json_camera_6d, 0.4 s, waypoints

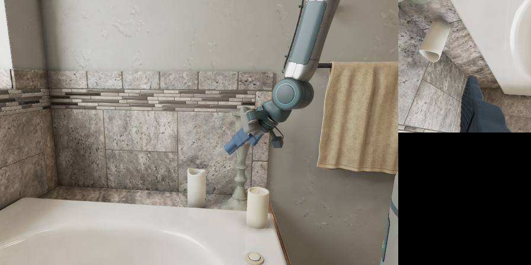R 95 47 781, -53 56 64, -70 13 -70, 90. Camera 461, 1 -98 -19
{"arm": {"position": [0.095, 0.047, 0.781], "rotation": [0.477, 0.816, -0.326, -0.702, 0.131, -0.700], "gripper": 0.090}}

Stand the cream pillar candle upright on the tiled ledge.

{"arm": {"position": [0.177, 0.173, 0.758], "rotation": [0.173, 0.912, -0.372, -0.949, 0.054, -0.310], "gripper": 0.090}}
